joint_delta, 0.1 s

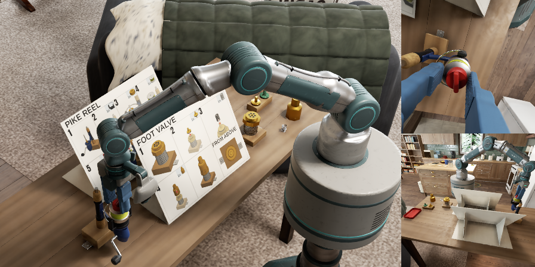R joints -65 54 63 4 65 -33, 314 638 206, -7 -1 -100, -99 -11 7, 43. Torso joints 263. Base. Camera -566 1268 1410, 52 -55 -66, -71 -71 3

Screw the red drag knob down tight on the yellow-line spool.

R501499501481516188500 B500500500
